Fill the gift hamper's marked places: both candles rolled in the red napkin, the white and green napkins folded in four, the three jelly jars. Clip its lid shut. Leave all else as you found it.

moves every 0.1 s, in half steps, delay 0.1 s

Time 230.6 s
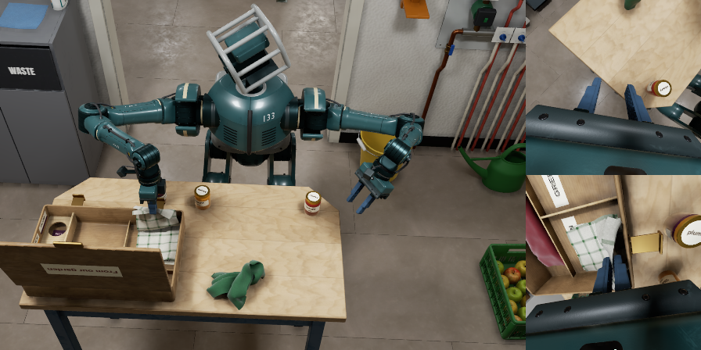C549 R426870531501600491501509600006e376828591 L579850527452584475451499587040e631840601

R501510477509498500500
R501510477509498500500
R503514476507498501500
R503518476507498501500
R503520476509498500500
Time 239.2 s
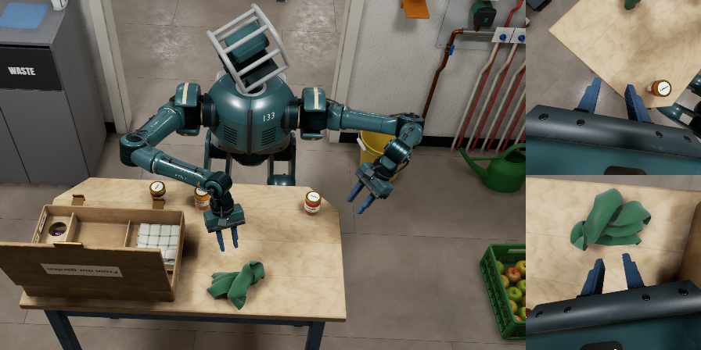C549 R488873501513593466406501467030e414827558 L579850527452584475451499587040e631840601

R513508502484474495500
R514508501486474496500
R514508501486474496503e483508507
R515510499486476491500
R517512498489476488497
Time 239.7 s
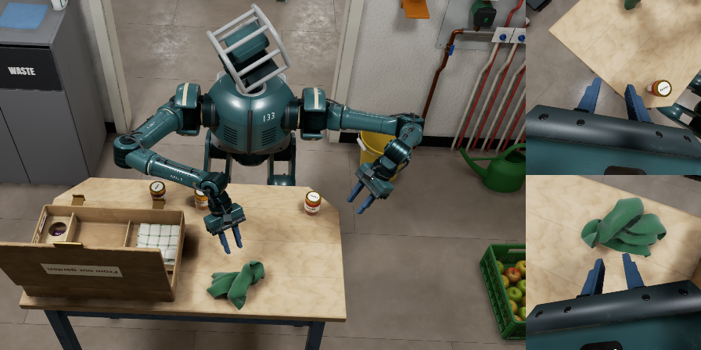C549 R492875501528586457418499443030e408831560 L579850527452584475451499587040e631840601

R514514497492476489500
R513514495490476490497
R513514495489474488500
R512516496491474487500
R512514496491476487500
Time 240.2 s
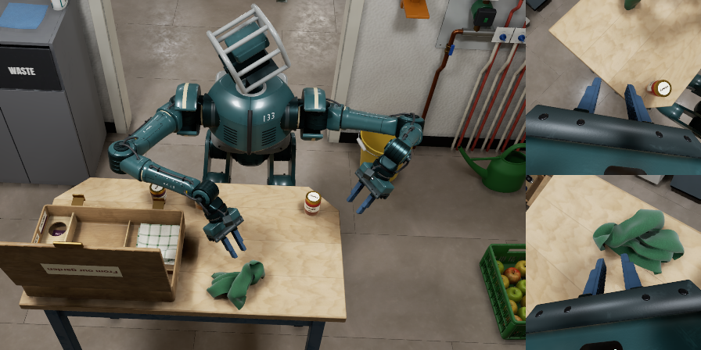C549 R496878500546579458432501427026e404838560 L579850527452584475451499587040e631840601

R514512497489476488500
R514514497489476488500
R512514498491476487496
R511512499491474487500
R511512499490476490500
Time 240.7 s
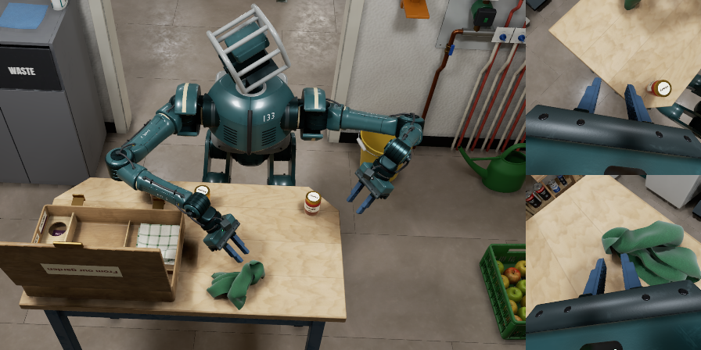C549 R500882500563569464451500413022e400847561 L579850527452584475451499587040e631840601

R506508499494486494500
hold
hold
hold
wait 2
R512510501
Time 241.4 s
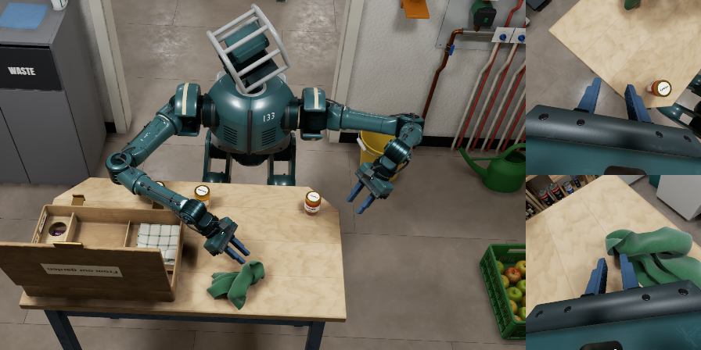C549 R501883500569565468459499409022e400852562 L579850527452584475451499587040e631840601

R522518499500498500500e517498489
R526522498e520500487
R523520497498500501500e516508492
R520518496e518510491
R517514493e516506492
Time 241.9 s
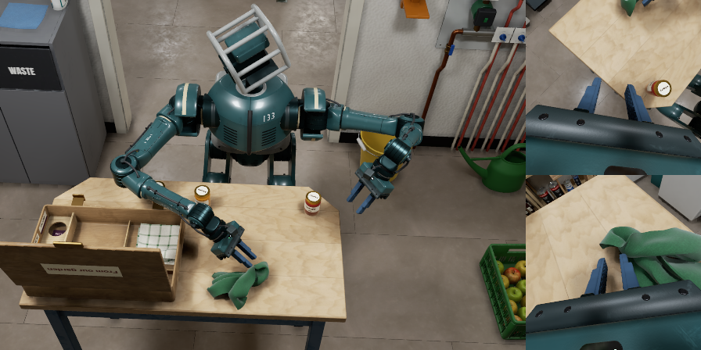C549 R506888500569565468459498409022e404853560 L579850527452584475451499587040e631840601

R514514492e514506492
R514512492e514502492
R515514494e514504492
R515514494
hold
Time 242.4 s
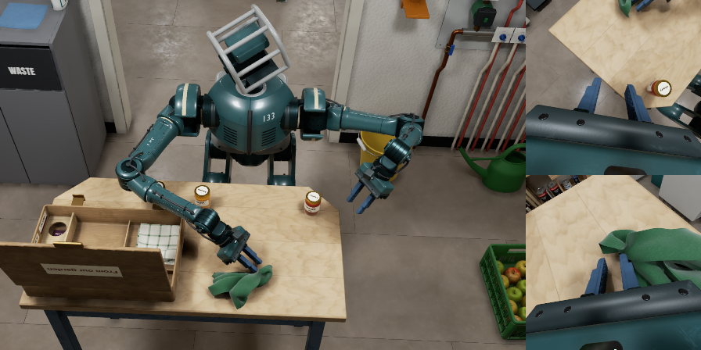C549 R511892498569565468459498409022e409855557 L579850527452584475451499587040e631840601

R502502499
hold
hold
R494494510500506500500
R485486519500510500500
R481480524500512500500
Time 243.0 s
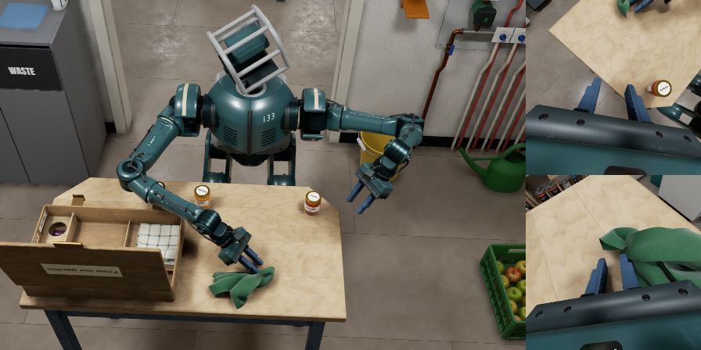C549 R510892499568565466457498410022e407853558 L579850527452584475451499587040e631840601

R480482522502516499500
R492486515502522499500
R503490510501526502504
R508492507501528502500
R506490506503528501497
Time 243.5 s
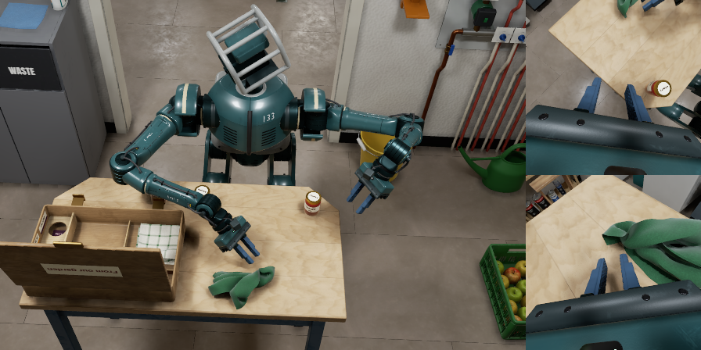C549 R508888503561565456442499418026e404849559 L579850527452584475451499587040e631840601

R506490508503530501500
R507492510501530502500
R507492510501530502500
R506490511503530501500
R506490511501530502500
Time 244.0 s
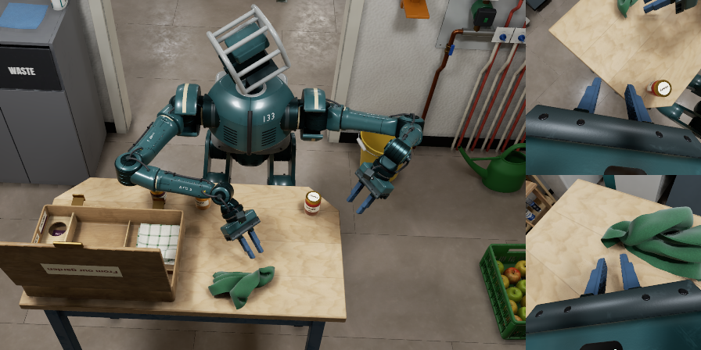C549 R509886505546567441422499437023e409848557 L579850527452584475451499587040e631840601

R504494507501528502500
R503496505500516500500
hold
hold
hold
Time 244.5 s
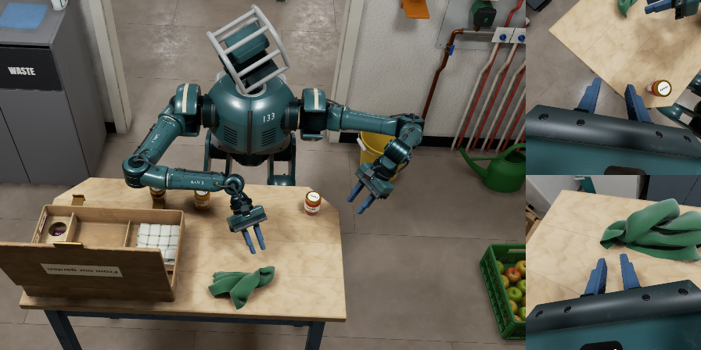C549 R510884506534567434412499453023e414847554 L579850527452584475451499587040e631840601

R510508497500514500504e527496490
R518514495500530500500
R523514497498534501500
R520514496497534499500
R520512496497534499500
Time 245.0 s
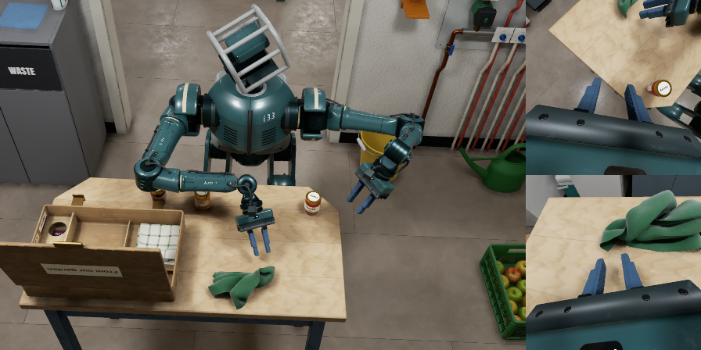C549 R514887505518566427403499475027e427848551 L579850527452584475451499587040e631840601

R521512493497534499500
R519510492497532499500
R516510492496532500503e563500496
R515512490496530502500
R518512491498530501496
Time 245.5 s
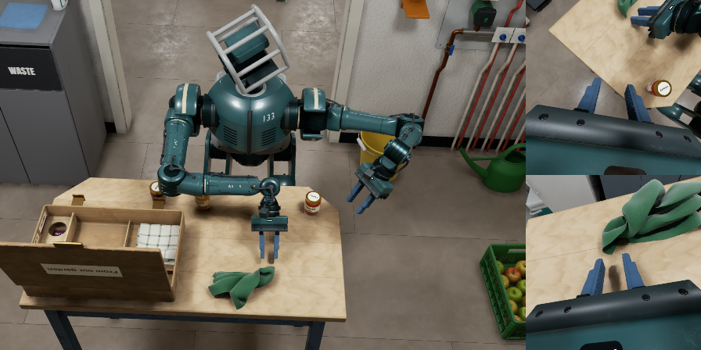C549 R518889503497564423400499502030e441849549 L579850527452584475451499587040e631840601

R518512491497530499500
R518510491496528500500
R512508496498518501500
hold
hold
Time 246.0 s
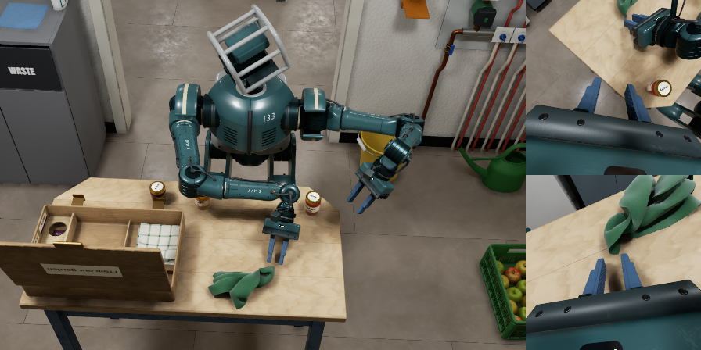C549 R521892501480563425403498525026e457852550 L579850527452584475451499587040e631840601

hold
hold
hold
R500498487
R500498475498498501500
R500498475
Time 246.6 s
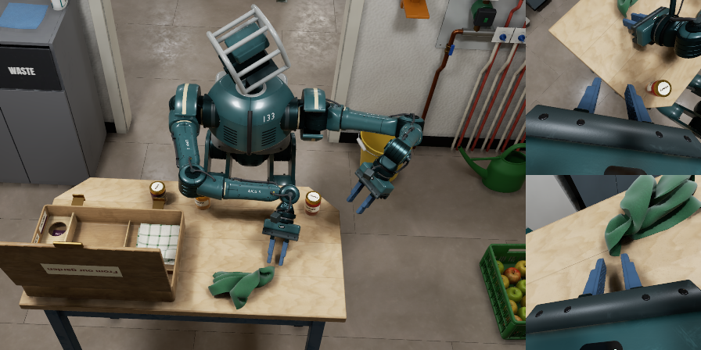C549 R521892499480563425403498524026e457852550 L579850527452584475451499587040e631840601

R499500480
R495500482
R495502482
R496500484
R498500488
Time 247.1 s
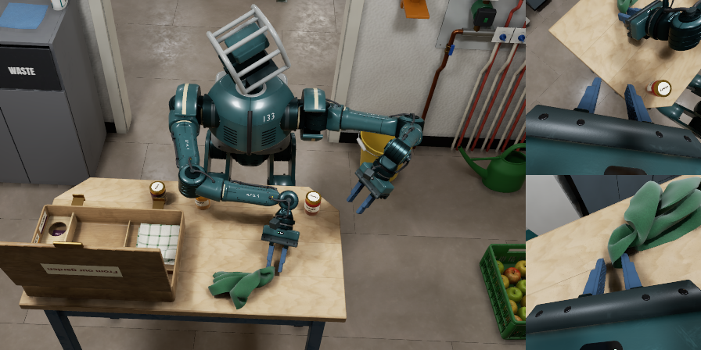C549 R521892494480562424403498524026e456852550 L579850527452584475451499587040e631840601

R498500492
hold
hold
R500500500499502498493
R499502498499502498486
hold
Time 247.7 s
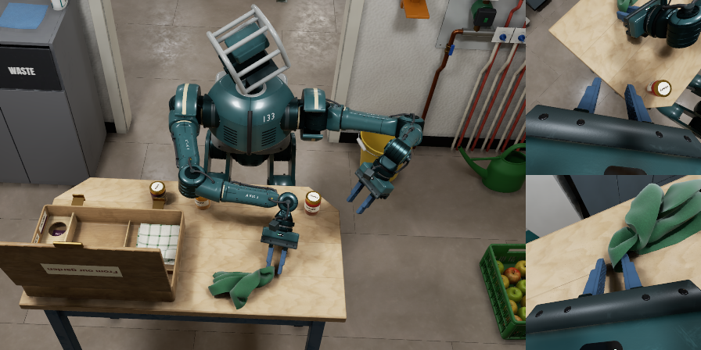C549 R520892492480562424403499525019e456853550 L579850527452584475451499587040e631840601

R500502500
R500502500500500500497
hold
hold
hold
R500500500500500500497
